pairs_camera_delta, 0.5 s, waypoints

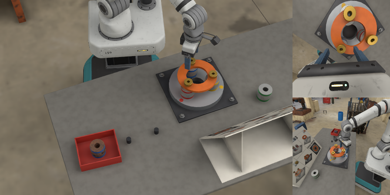R 175 -152 1837, 3 57 82, -38 77 -51, 80. Camera 1559, -2 -56 -83

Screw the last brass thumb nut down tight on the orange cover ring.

position x=-36 y=-3 z=-68 rotation rx=-8.1 ry=+16.2 rz=-9.2
